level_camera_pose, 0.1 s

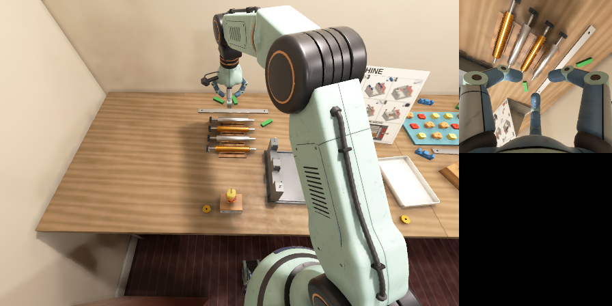R 0 503 565, 0 100 2, 1 -2 100, 45, tips 0 -31 132, 26 15 133, -26 15 132. Base. Head 0 57. Camera 696, 0 84 54, 100 0 0
R500626391500600502501498600045t500500500i500500500m500500500 B500500500 E500500

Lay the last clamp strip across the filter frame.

R508632401500600506501494600046t500499500i501501500m499501500
